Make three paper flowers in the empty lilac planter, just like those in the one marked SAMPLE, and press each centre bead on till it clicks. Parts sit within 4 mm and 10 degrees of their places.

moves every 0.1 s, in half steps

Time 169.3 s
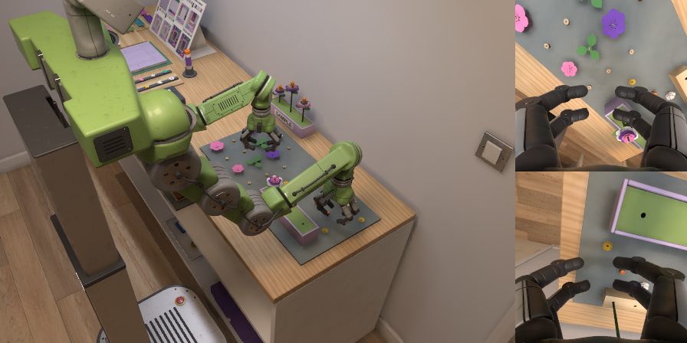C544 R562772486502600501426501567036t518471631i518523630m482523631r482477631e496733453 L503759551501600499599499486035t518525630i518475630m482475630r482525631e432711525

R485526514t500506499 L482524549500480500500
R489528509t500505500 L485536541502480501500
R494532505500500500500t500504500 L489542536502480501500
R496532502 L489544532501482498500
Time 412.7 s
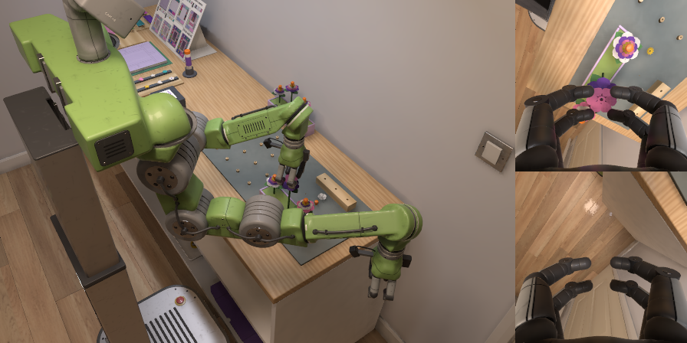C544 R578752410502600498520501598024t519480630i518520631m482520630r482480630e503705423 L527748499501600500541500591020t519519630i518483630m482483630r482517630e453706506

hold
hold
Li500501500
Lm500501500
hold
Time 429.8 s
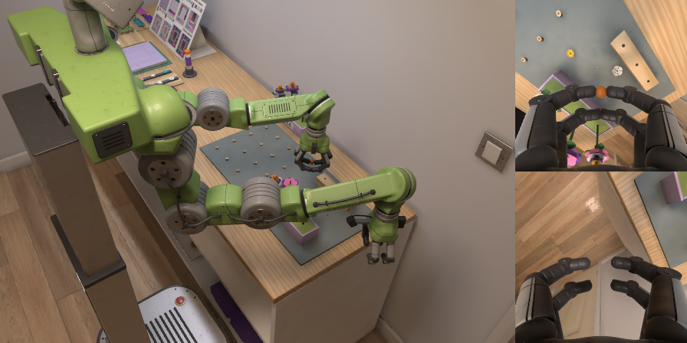C544 R578743433502600498497502600027t519479630i518521631m482521630r482479630e502698432 L545757525501600499599499485010t519513630i518487630m482494630r482506630e468693517

R497480599503478500500t500498500i500502500m500502500r500498500 L464484553
R495482598502480501500 L462488552
R493484599500480500500t500498500i500502500m500502500r500498500 L461492553
R489488601500478500500r500499500 L458498554
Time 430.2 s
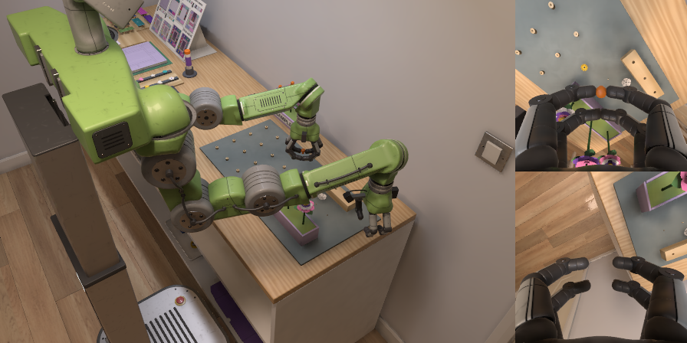C544 R577741453502600499482502598031t519477630i518523631m482523631r482477631e503696440 L537755535501600499599499485010t519513630i518487630m482494630r482506630e462696522

R488490602501478498500t500498500i500502500m500502500r500498500 L458502554500498500500
R479494601503478500500r500499500 L457502553500490500500
R471500598503478500500i500502500m500502500r500498500e495496541 L455502551500482500500
R468502598500478500500m500501500r500499500 L454504550502474501500
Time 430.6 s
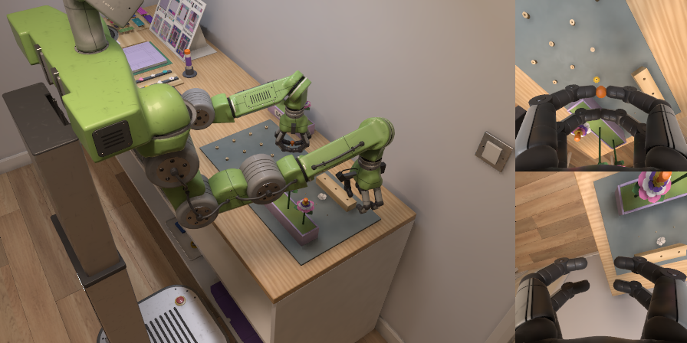C544 R574740474502600500466501594034t519475630i518525631m482525631r482475631e503695448 L529756546501600499600499493010t519513630i518487630m482494630r482506630e455700527

R469502596500480500500 L455506551500468503500
R471502595501482498500 L454508550499466502500
R471498595503484500500 L455506551500466500500
R468500595 L452510549500466500500
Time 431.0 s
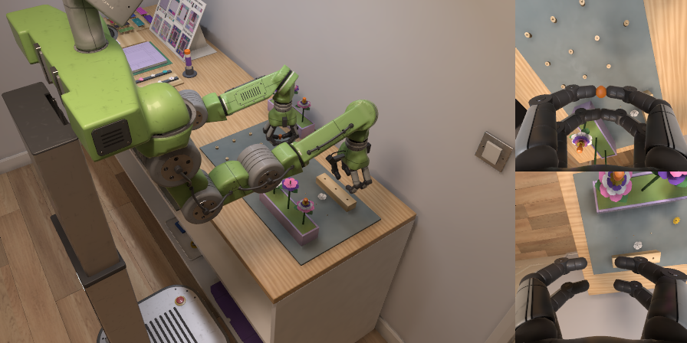C544 R568741494502600500455501589035t519475630i518526631m482525631r482475631e502695457 L520758557501600499598499517010t519513630i518487630m482494630r482506630e449704530

R466504594 L450512548500464500500
R464518590501498498500 L450516545502464501500
R463534582 L451516544502466501500
R463556567 L451516541499466502500
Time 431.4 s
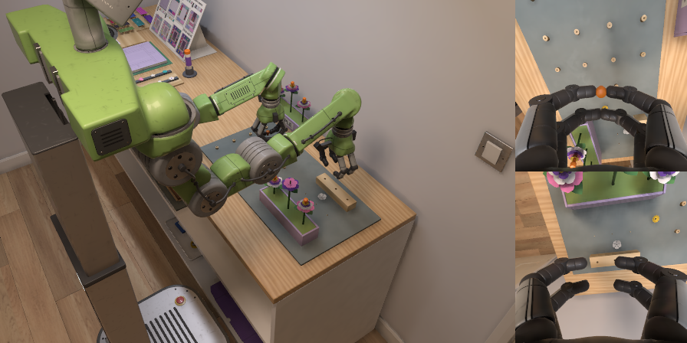C544 R561746512502600500454501589035t519475630i518526631m482525631r482475631e501697466 L511761566501600500591499541010t519513630i518487630m482494630r482506630e442708533

R467572555 L451516541499466502500
R469586542e489534519 L452516539500466500500
R474590533 L452516539502466501500
R480596517 L453514537502466501500
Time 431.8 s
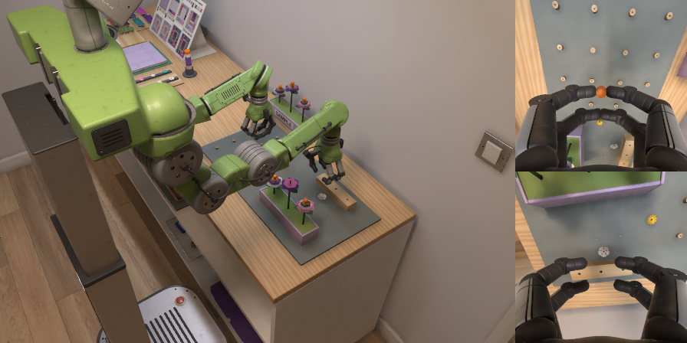C544 R556764521502600500454501589035t519475630i518526631m482525631r482475631e498703471 L501765575501600500578499562010t519513630i518487630m482494630r482506630e436712535

R488596506 L453514537500466500500
R490592497 L454514536500466500500
R494582495 L459514532500466500500
R495564496 L468510526502466501500
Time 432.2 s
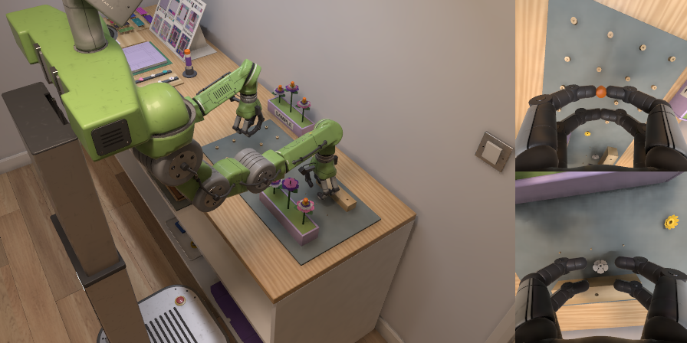C544 R554782521502600500454501589035t519475630i518526631m482525631r482475631e497710471 L493768582502600500561499579010t519513630i518487630m482494630r482506630e431716537

R497544498 L477506518502468501500
R498522496 L487502511502480501500
hold
hold
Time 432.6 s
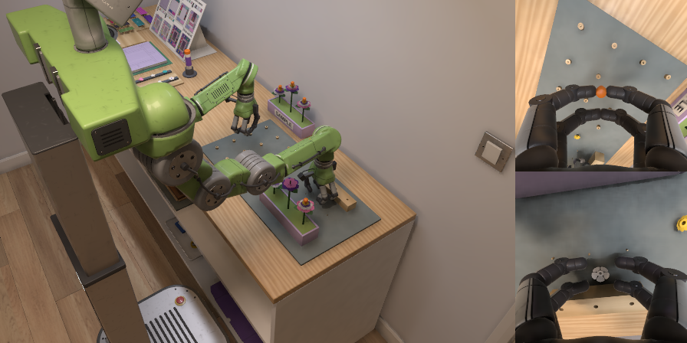C544 R554786521502600500454501589035t519475630i518526631m482525631r482475631e497712471 L490768584501600501551499586010t519513630i518487630m482494630r482506630e429717538

hold
hold
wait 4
L501498496
R498498496
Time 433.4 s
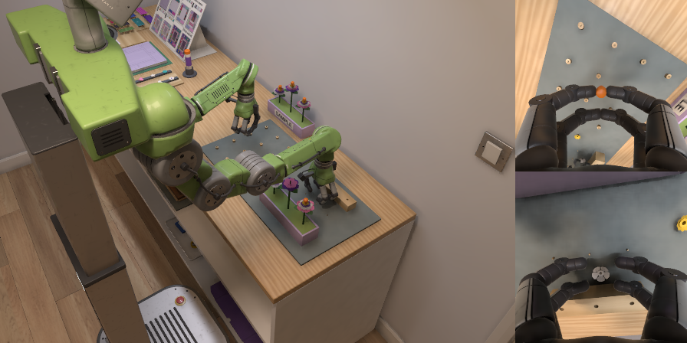C544 R554786521503600500454501589035t519475630i518526631m482525631r482475631e497712471 L491768584501600501551499586010t519513630i518487630m482494630r482506630e430717537

L501498496
hold
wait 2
R500500497t500499501m500501500r500499500
R500504497
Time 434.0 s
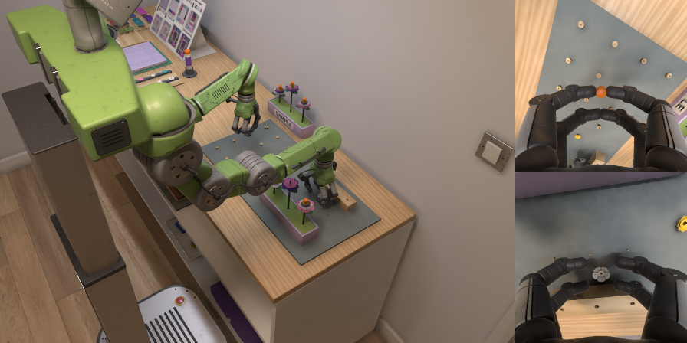C544 R554786521503600500454501589035t519475631i518526631m482526631r482475631e497713471 L491768584501600501551499586010t519513630i518487630m482494630r482506630e430717537

R498508496t500499500
R498512496
R500512497 Li500505498
R500512497
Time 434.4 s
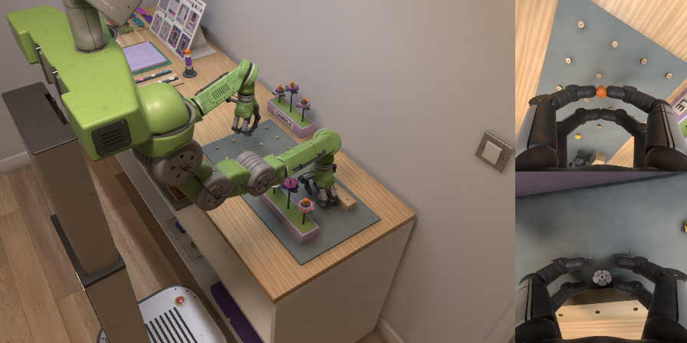C544 R554788520503600500454501589036t519474631i518526631m482526631r482474631e497713471 L491768584501600501551499586010t519513630i518487630m482494630r482506630e430717537

R498510499
R498508499
hold
hold
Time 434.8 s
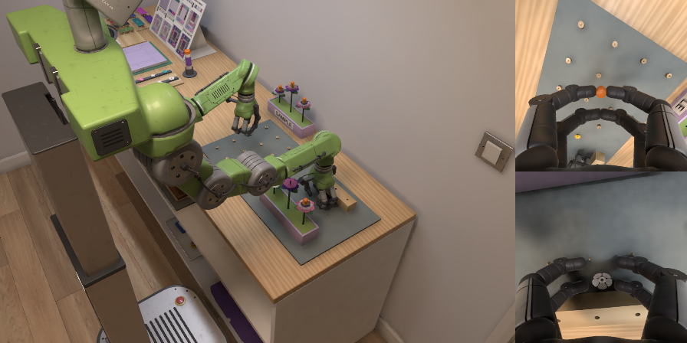C544 R554791520502600500454501589036t519474631i518526631m482526631r482474631e498713471 L491768584501600501551499586010t519513630i518487630m482494630r482506630e430717537

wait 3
R498498499
R497498500t500501500i500499500
Rt500503499i500496498m500496499r500504499
Rt500502500i500499500m500498500r500502500
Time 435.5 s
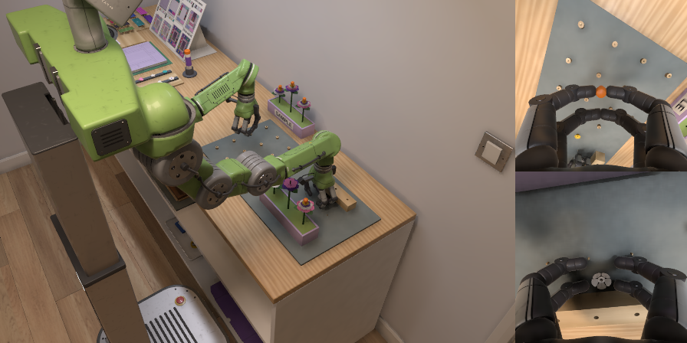C544 R554791521503600500454501589032t519475630i518524630m482525630r482475630e498713471 L491768584501600501551499586010t519513630i518487630m482494630r482506630e430717537

Rt500502500i500497499m500497499r500503499
Ri500498500m500498500r500502500
Rt500506500i500495500m500495500r500505500
Rt500504500
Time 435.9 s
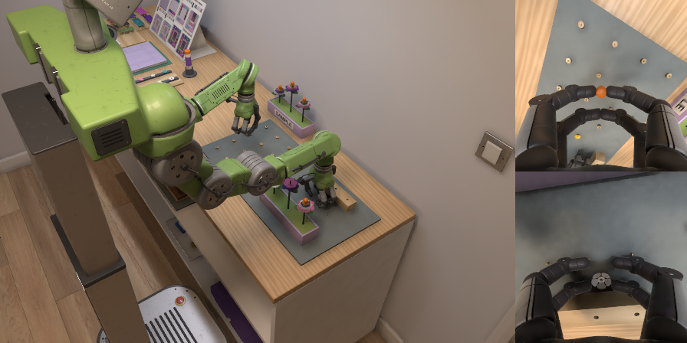C544 R554791521503600500454501589025t519479630i518521630m482521630r482479630e498713471 L491768584501600501551499586010t519513630i518487630m482494630r482506630e430717537

Rt500503500i500496500m500496500r500505500
Rt500502500i500495500m500495500r500505500
Rt500503500m500499500r500501500
Rt500503500m500501500r500499500
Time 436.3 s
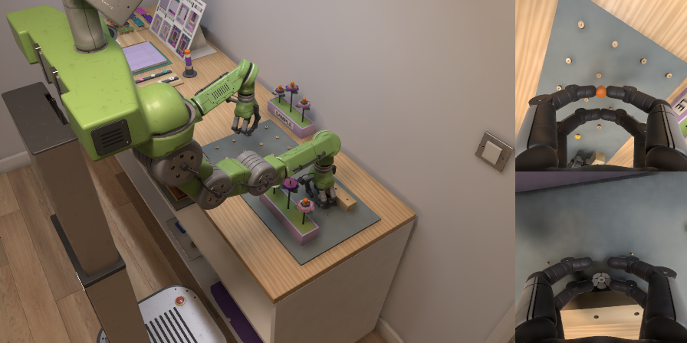C544 R554791521503600500454501589017t519483631i518516630m482519631r482481631e498713471 L491768584501600501551499586010t519513630i518487630m482494630r482506630e430717537

Rt500499500i500499500m500498499r500502499
Rt500499499i500498499m500496498r500504498
hold
Rt500501499i500498499m500495498r500505498
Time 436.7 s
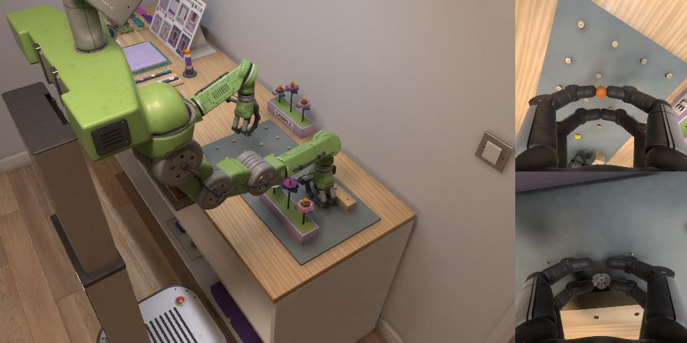C544 R554791521503600500454501589016t519482630i518514629m482519630r482481631e498713471 L491768584501600501551499586010t519513630i518487630m482494630r482506630e430717537

Rt500501500m500495499
hold
hold
hold
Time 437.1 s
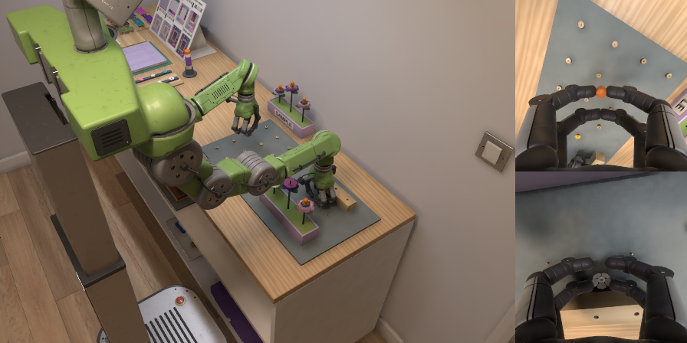C544 R554791521503600500454501589014t519483630i518513629m482519631r482481630e498713471 L491768584501600501551499586010t519513630i518487630m482494630r482506630e430717537

hold
hold
hold
hold
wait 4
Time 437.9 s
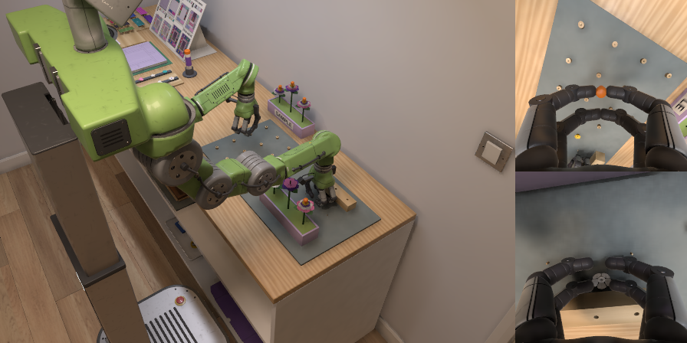C544 R554791521503600500454501589014t519483630i518513629m482519631r482481630e498713471 L491768584501600501551499586010t519513630i518487630m482494630r482506630e430717537

hold
hold
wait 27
R497496498
R498492496
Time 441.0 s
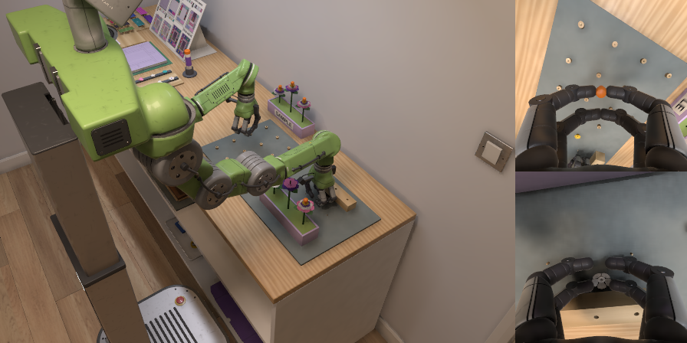C544 R554790521503600500454501589014t519483630i518513629m482519631r482481631e498713471 L491768584501600501551499586010t519513630i518487630m482494630r482506630e430717537

R500490497
R498490499
R498490499
R498492499
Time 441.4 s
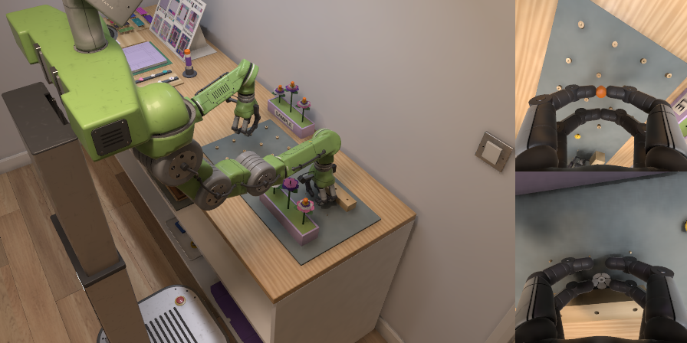C544 R554789521503600500454501589014t519483630i518513629m482519631r482481631e497713471 L491768584501600501551499586010t519513630i518487630m482494630r482506630e430717537

R498496499
hold
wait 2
R497492498
R497486498
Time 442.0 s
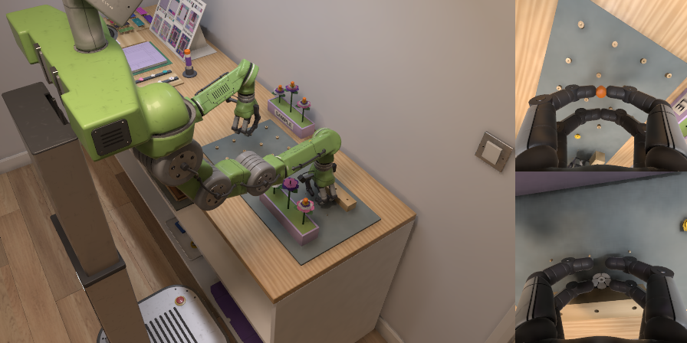C544 R554788521503600500454501589014t519483630i518513629m482519631r482481630e497713471 L491768584501600501551499586010t519513630i518487630m482494630r482506630e430717537

R497478498
R500472497 Lt500496497i500505499
R500460497
R500448497
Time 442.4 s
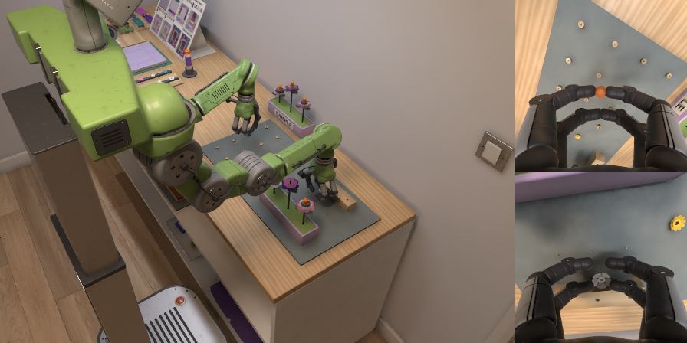C544 R554781521503600501454501589014t519483630i518513629m482519631r482481630e497712470 L491768584501600501551499586010t519512629i518486631m482494630r482506630e430717537

R501438498500498500500
R501434498
R503430500502498501500
R503430500
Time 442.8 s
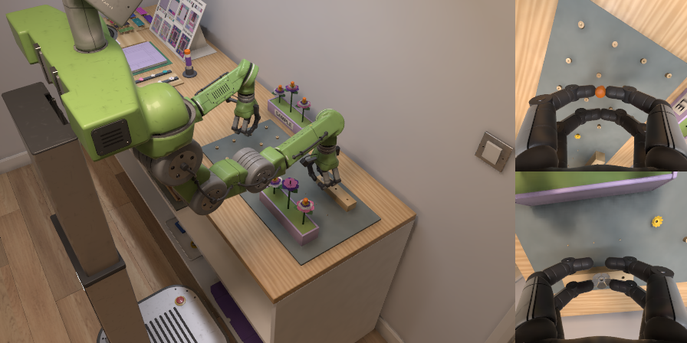C544 R555768521503600502453500588014t519483630i518513629m482519631r482481630e496709470 L491768584501600501551499586010t519512629i518486632m482494630r482506630e430717537

R501432498500498500500
R500432500501498498500
R497432498501496498500 Lt500497499i500506497
R494432495
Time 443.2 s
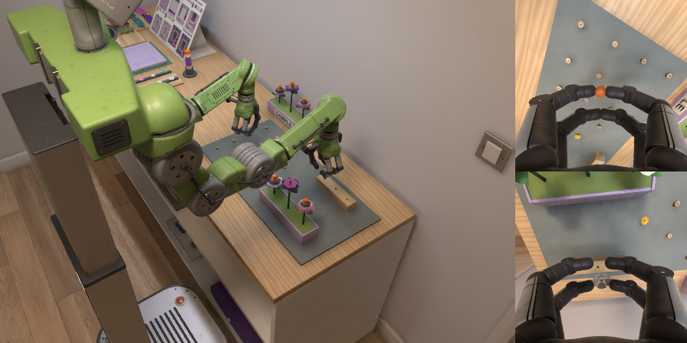C544 R555754521504600503451500587014t519483630i518513629m482519631r482481630e497704470 L491768584501600501551499586010t519512630i518486631m482494630r482506630e430717537

R490432490502498501500r500505499
R485436487502498501500
R475444480
R462454470500498500500
